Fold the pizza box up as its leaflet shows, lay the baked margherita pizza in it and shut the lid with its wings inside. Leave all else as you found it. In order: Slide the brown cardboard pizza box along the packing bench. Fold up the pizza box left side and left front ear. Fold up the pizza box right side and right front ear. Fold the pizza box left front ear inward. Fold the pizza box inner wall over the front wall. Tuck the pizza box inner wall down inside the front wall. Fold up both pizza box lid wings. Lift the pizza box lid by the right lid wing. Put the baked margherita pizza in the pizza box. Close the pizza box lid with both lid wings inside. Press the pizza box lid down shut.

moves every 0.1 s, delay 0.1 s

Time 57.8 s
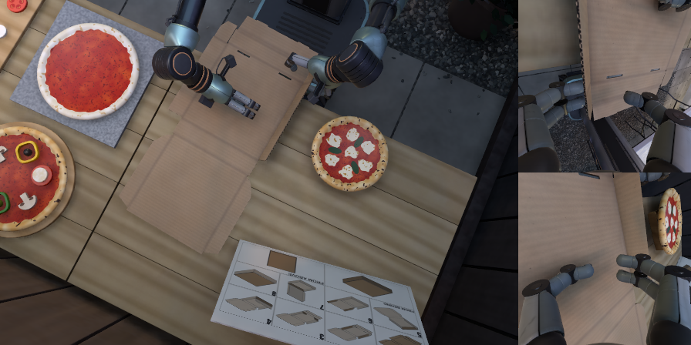C581 R497762335563575478556437446028t500477629i512523631m488523631e480706418 L530756353460589525424453545050t500534631i512467632m488467632e587728407

L494498503
L489496506
L487496507502500502500m500501500
L487498506503500504500
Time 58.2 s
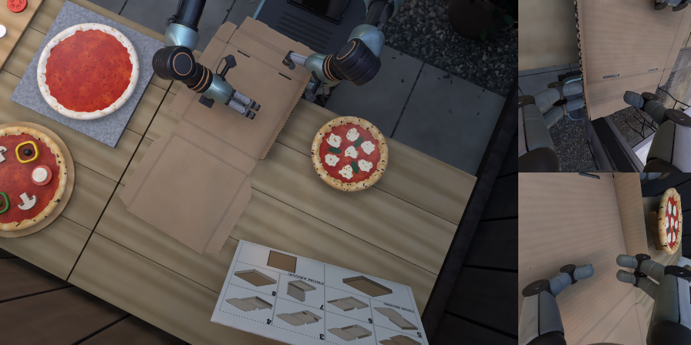C581 R497762335563575478556437446029t500477629i512523631m488523631e480706418 L528755354461589524424454546051t500534631i512465632m488466632e585728409

L489500506504500506500
L489501505504500507500i500504501m500502500
L490503505504500506500i500505501
L490505505504500506500i500506501m500503500
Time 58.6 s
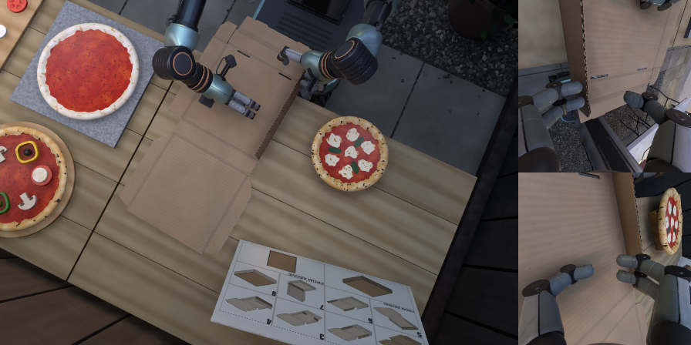C581 R497762335563575478556437446029t500477629i512523631m488523631e480706418 L525754356454584528428446543052t500534631i512464632m488465632e585728409

L491506504504500505500
L491506504503501504500i500506500
L493504503502501503500i500507500
hold
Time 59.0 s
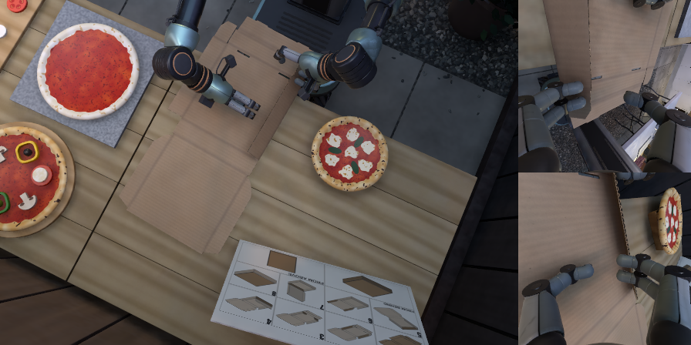C581 R497762335563575478556437446029t500477629i512523631m488523631e480706418 L523756357449580531431440541050t500534631i512465632m488467632e586728409

hold
L499499500500500499500
L503495498499500496500i500506501
L506495495497500494500
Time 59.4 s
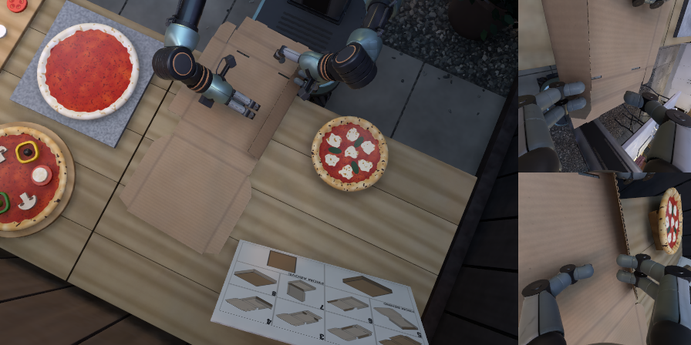C581 R497762335563575478556437446029t500477629i512523631m488523631e480706418 L523755357449580531431440541049t500534631i512468632m488468632e586728409

L508497493496500493500i500503500m500499500
L509500493496500493500i500502500
L510503493497500494500i500501500
L510505493498501496500i500499500
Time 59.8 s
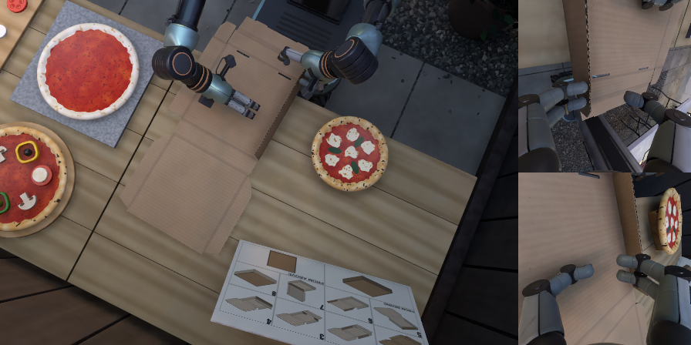C581 R497762335563575478556437446028t500477629i512523631m488523631e480706418 L526754355458587526426450544048t500534631i512471632m488468632e584728409

L509505493i500498500
L505503495500500500500
Li500498500
L500500499i500498500
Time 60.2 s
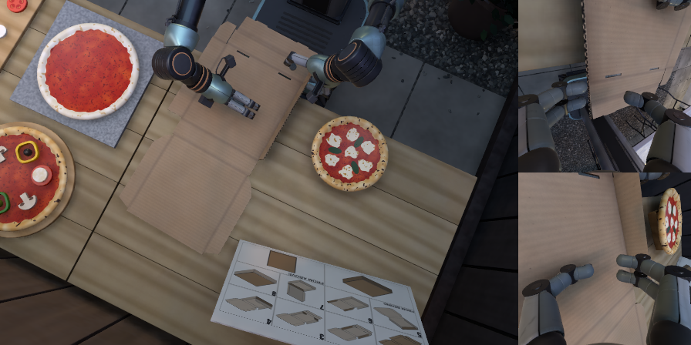C581 R497762335563575478556437446028t500477629i512523631m488523631e480706418 L530756353460588525424453546048t500534631i512469632m488467632e587728407

Li500498500
hold
hold
L499501499
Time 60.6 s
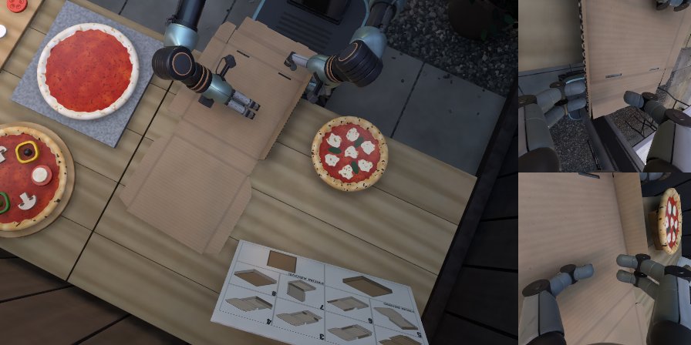C581 R497762335563575478556437446028t500477629i512523631m488523631e480706418 L530756353460588525424453546049t500534631i512467632m488467632e587728407

L499502499
hold
L500501499
hold
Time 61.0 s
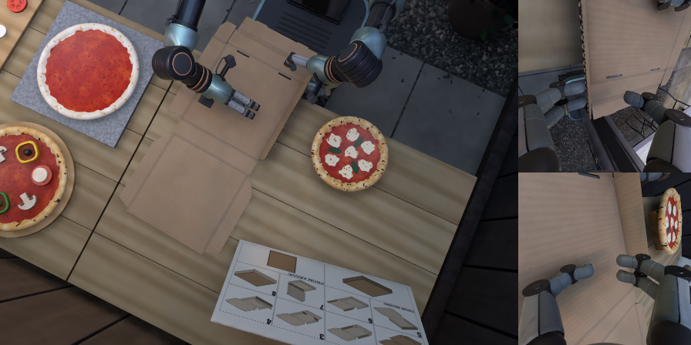C581 R497762335563575478556437446028t500477629i512523631m488523631e480706418 L530756353460588525424453546049t500534631i512467632m488467632e587728407

hold
L493499503
L486497507
L484497508502499503500
L486499507504499507500
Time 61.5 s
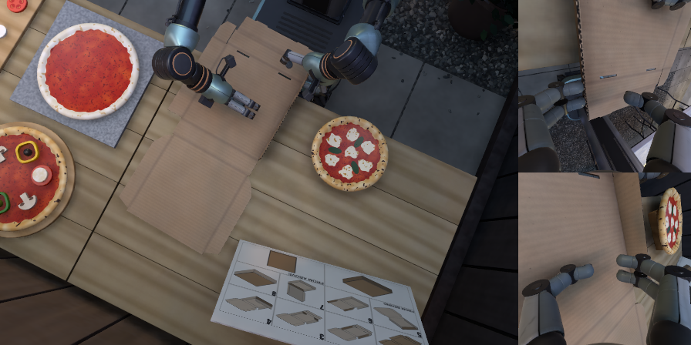C581 R497762335563575478556437446028t500477629i512523631m488523631e480706418 L526755355460588525424453545051t500534631i512466632m488467632e584728409

L488502506506500509500i500502500
L488504506506500509500i500503500
L484504509504500507500
L480504511503500504500i500504500m500502500
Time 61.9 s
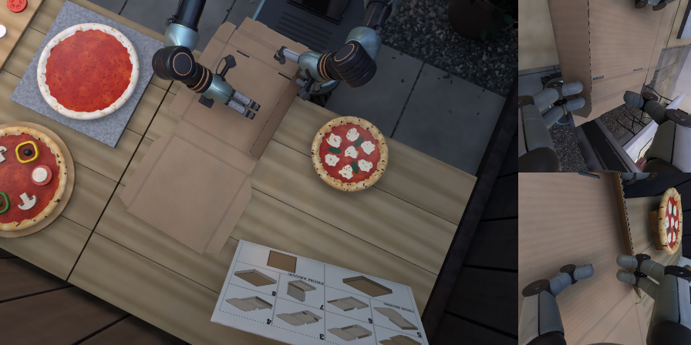C581 R497762335563575478556437446029t500477629i512523631m488523631e480706418 L522756357450581530430442541051t500534631i512464632m488466632e585728409

L483505509i500505501
L486508506501501502500
L488511505i500505502m500502501
Rt500493503 L488512505i500505503
